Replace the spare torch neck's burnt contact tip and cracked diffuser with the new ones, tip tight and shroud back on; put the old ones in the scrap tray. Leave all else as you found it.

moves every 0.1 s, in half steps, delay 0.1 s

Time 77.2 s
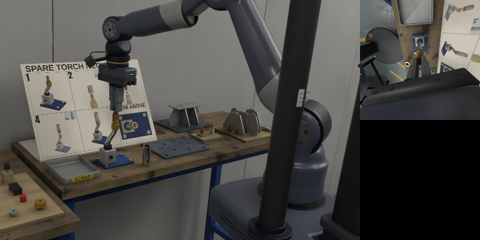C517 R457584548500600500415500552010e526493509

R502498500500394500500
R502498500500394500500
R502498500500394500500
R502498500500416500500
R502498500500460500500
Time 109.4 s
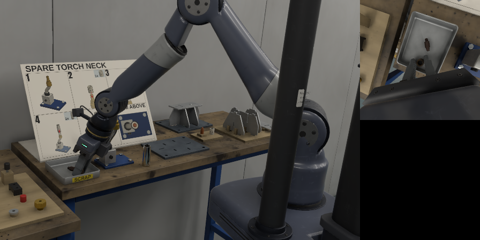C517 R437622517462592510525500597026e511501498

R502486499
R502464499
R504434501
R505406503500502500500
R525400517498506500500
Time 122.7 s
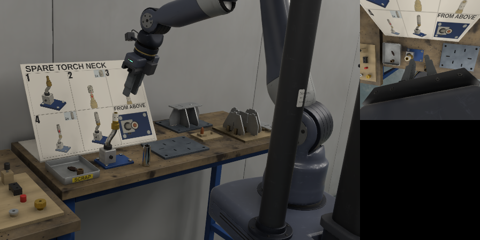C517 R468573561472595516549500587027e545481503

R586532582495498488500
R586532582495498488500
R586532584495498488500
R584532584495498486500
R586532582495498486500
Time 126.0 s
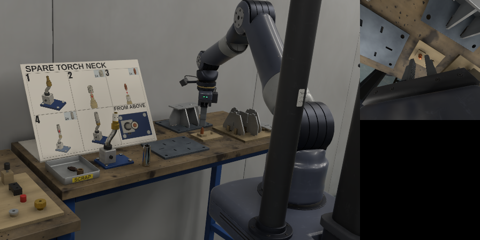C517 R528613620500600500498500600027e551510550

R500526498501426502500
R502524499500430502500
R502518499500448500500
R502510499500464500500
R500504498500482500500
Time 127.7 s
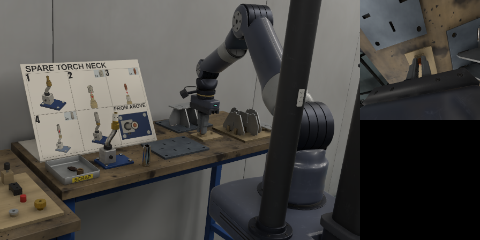C517 R528619620500600500438500579010e551513552

hold
hold
R500482498
R499462498
R494438492502498500500
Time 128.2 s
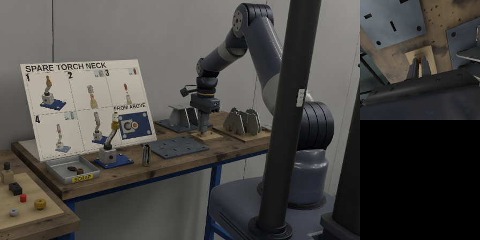C517 R528617620500600500438500579010e551513552

R486424484501494502500
R462418461505486505500
R439424439508478508500
R426426427510476509500
R426430427508476510500
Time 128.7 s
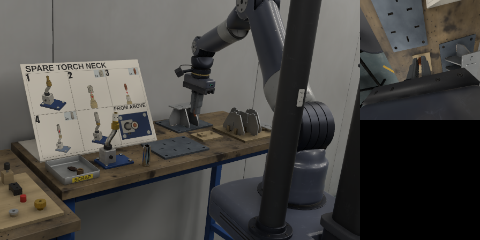C517 R517597610495600505429493570010e551500540

R426430427508474510500
R426428425510474509500
R426428427512474509500
R428430428512474509500
R426434425513474507500
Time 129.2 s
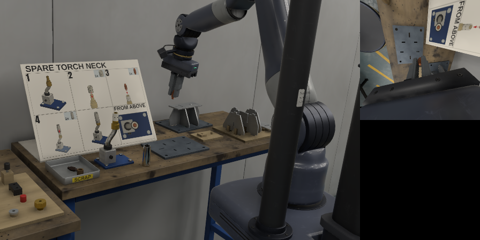C517 R496578590485598513415480550010e549487520

R422440424513474507500
R419454421513474507500
R416466416512472503500
R419482415508460492500
R424494418501446482500
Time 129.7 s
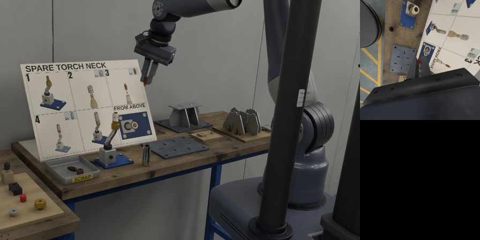C517 R474565568477595519406473523010e549481505

R438502428492438473500
R450508438488436468500
R462526447487440472500
R470546455485450478500
R484548475491470487500
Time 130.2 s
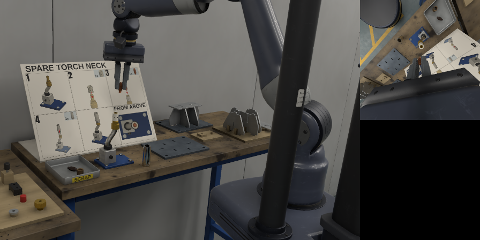C517 R459569550496600503405497469010e534487506

R494540490497488495500
R502520499
hold
hold
hold
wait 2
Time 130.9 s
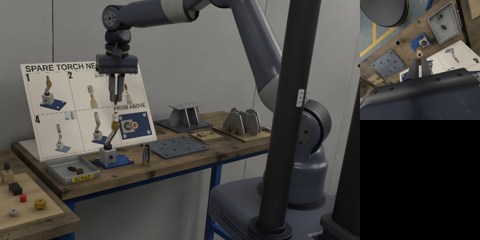C517 R457576548500600500408500460010e528491508

R504500501
hold
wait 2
R502500499
R504504499
R504508499
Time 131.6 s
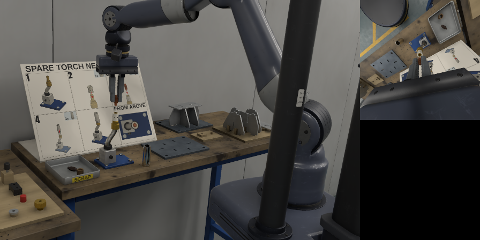C517 R457577548500600500408500460010e528492508

R504508499
R504510499
R502510500
R502508500
R502508500
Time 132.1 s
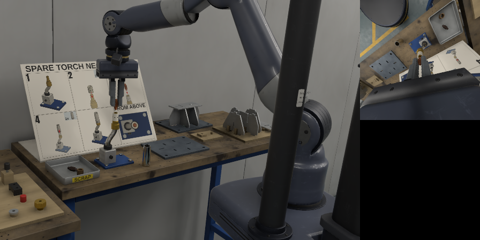C517 R457580548500600500408500460010e527492508

R504508499
R504506499
hold
R502502500
hold
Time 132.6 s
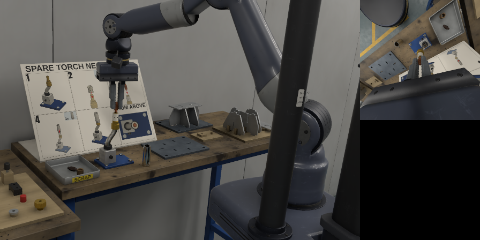C517 R457582548500600500408500460010e527492509

R502502499
R502502499
R502502500
R502502500
R502504500
R502498500
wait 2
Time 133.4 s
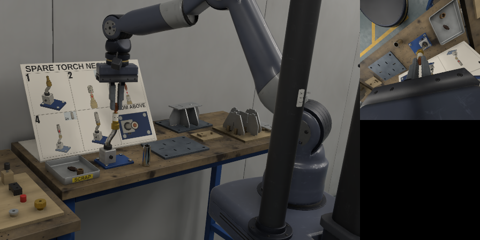C517 R457583548500600500408500460010e526493509

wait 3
R502500500500544500500
R502500500500588500500
R502500500500602500500
R504500501500604500500
R504500501500604500500
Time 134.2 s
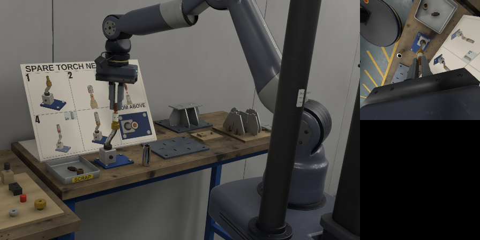C517 R457583548500600500402500520010e526493509

R504500501500606500500
R504500501500606500500
R504500501500602500500
R504500501500602500500
R504500501500604500500
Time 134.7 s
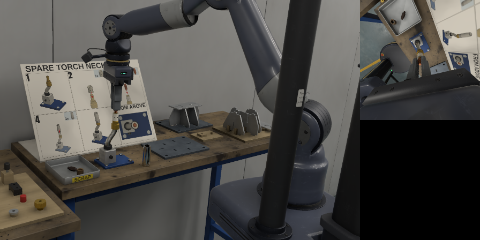C517 R457583548500600500463500593010e526493509

R504500501500604498500
R504500501500604498500
R504500499500604500500
R504500499500604500500
R504500499500604500500
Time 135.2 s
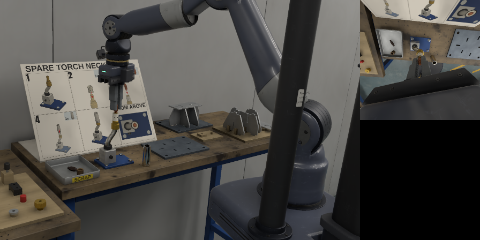C517 R457583548500600500557500582010e526493509

R504500499500604500500
R504500499500604500500
R504500499500604500500
R504500499500604500500
R504500499500602500500
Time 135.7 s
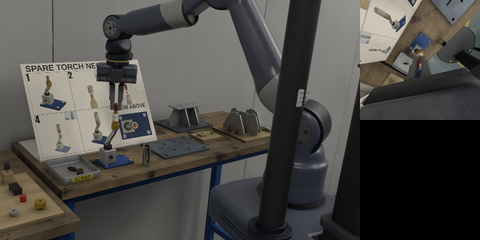C517 R457583549500600500600500498010e527493509

R504500499498604500500
R504500499498602500500
R502500499500604498500
R502500499500604498500
R502500499500604500500
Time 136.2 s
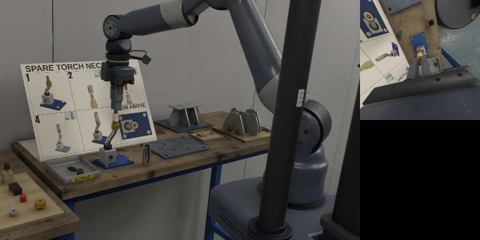C517 R457583548500600500554500416010e526493509

R502500499500598500500
R502498499500560500500
R502496499500520500500
hold
hold
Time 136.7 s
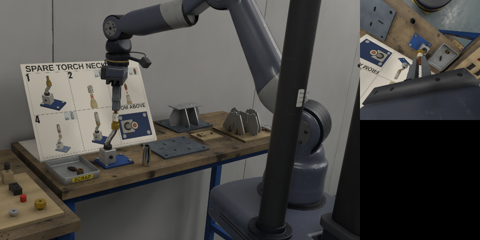C517 R457583548500600500500500400010e527493509

R502496499500500500510
R502496499500500500507
hold
hold
R502498500500476500500
R502500500500434500500
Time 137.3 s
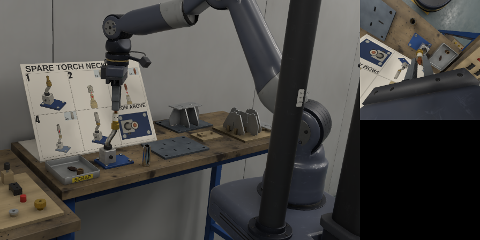C517 R457582548500600500500500400017e527493509

R502500500500404502500
R502500500500394502500
R504498499500394500500
R502498499500394500500
R502500500500394500500
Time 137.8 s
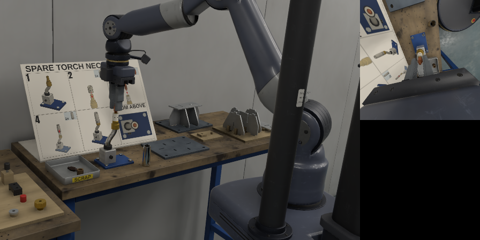C517 R457583548500600500574500433017e526493509

R502500500500394500500
R502500499500394502500
R502498499500392502500
R504498501500394500500
R502498500500394500500
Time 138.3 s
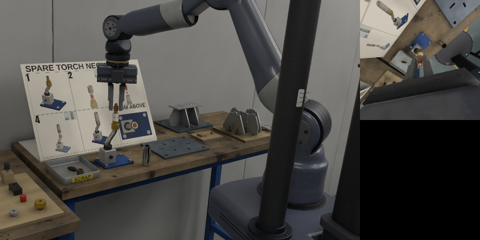C517 R457583548500600500596500527017e526493509

R502498499500394500500
R502498499500394500500
R504498499500394500500
R502498500500394500500
R502498500500394500500
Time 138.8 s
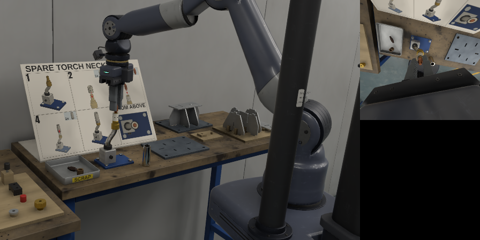C517 R457583548500600500529500596017e526493509

R502500499500394500500
R504498499500392502500
R504498501500394502500
R502498500500394500500
R502498499500394500500
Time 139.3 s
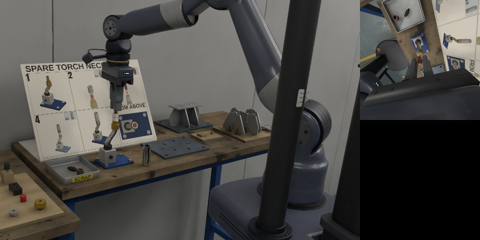C517 R457583548500600500435500576017e526493509

R502498499500394500500
R504498501500394502500
R502498500500394502500
R502498499500394500500
R502498499500420500500
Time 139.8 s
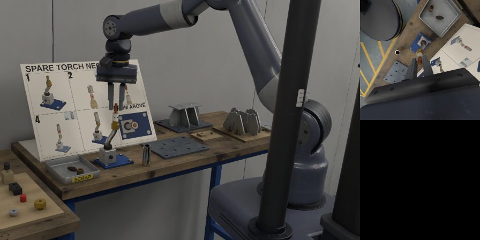C517 R457583548500600500401500484017e526493509

R502500500500462500500
hold
R502498499
R502498499500500502483
hold
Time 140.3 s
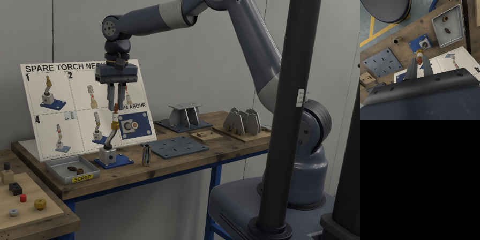C517 R457583548501600500414500450017e526493509

hold
hold
hold
hold
R502498499500524500500
R502498499500568500500
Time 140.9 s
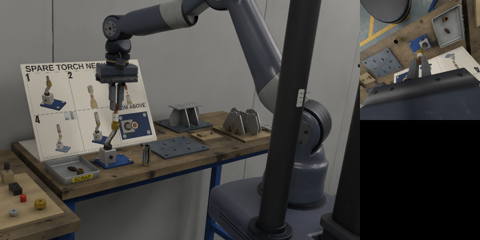C517 R457583548500600500414500449010e526493509

R502498499500596500500
R502498499500606498500
R502498499500608498500
R502498499500606500500
R502498499500606500500
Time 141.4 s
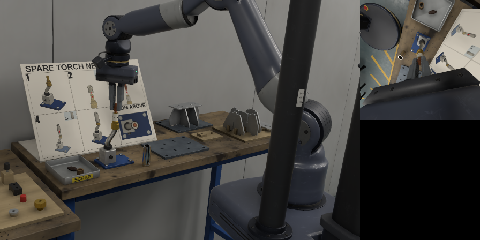C517 R457583548500600500405500530010e526493509

R502498499500606500500
R502498499500606500500
R502498499500604500500
R502498499500606500500
R502498499500606498500
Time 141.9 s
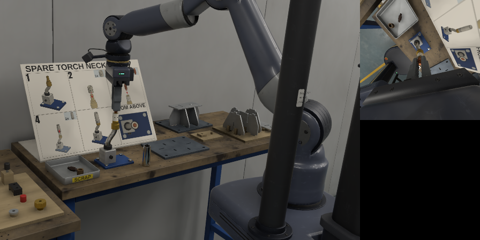C517 R457583548500600500474500597010e526493509

R502498499500606498500
R502498499500606500500
R502498499500608500500
R502498500500608500500
R502498500500606500500
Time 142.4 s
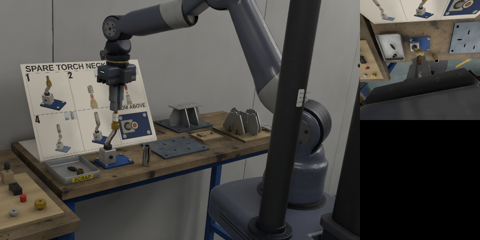C517 R457583548500600500568500573010e526493509

R502498500500604500500
R502498500500606500500
R502498500500606500500
R502498499500606500500
R502498499500606500500
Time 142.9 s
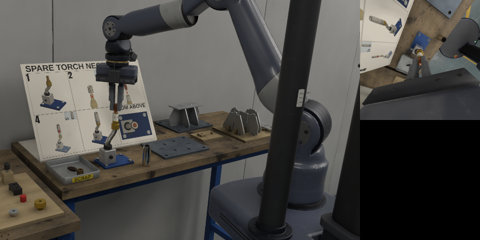C517 R457583548500600500598500481010e526493509

R502498499500606500500
R502498499500606500500
R502498499500606498500
R502498499500606498500
R502498499500584500500
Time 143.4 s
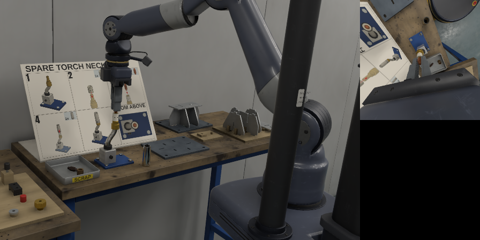C517 R457583548500600500537500407010e526493509

R502498499500540500500
hold
hold
R502498499500500500510
R502498499500500500507
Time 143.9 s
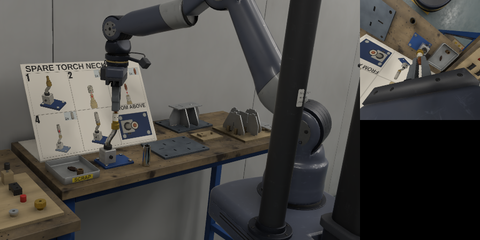C517 R457583548500600500500500400010e526493509

hold
hold
R504498501500492500500
R504498501500456500500
R502498500500416502500
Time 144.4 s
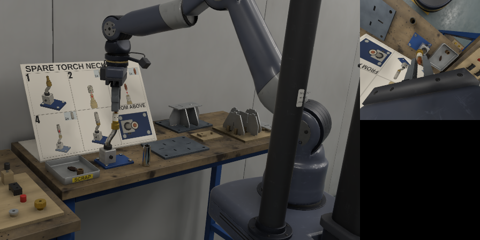C517 R457583548500600500502500400017e526493509

R502498500500398502500
R504498499500392500500
R502500499500394500500
R502500499500394500500
R502498500500394500500
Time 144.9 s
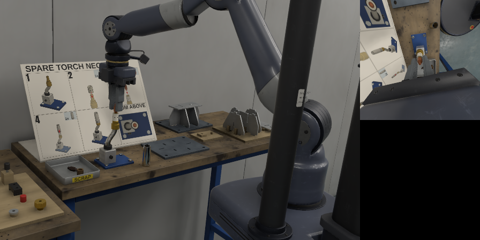C517 R457583548500600500581500441017e526493509

R502496500500394502500
R502498499500394502500
R504498499500394500500
R502498499500392500500
R502500500500394500500
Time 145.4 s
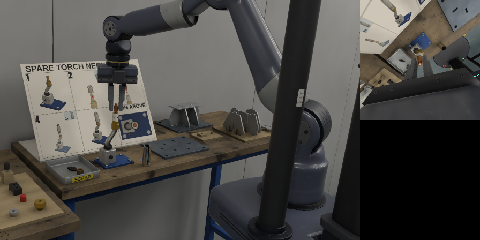C517 R457583548500600500593500536017e526493509

R502500500500394500500
R504498499500394500500
R504498499500394500500
R502498500500394500500
R502498500500394500500
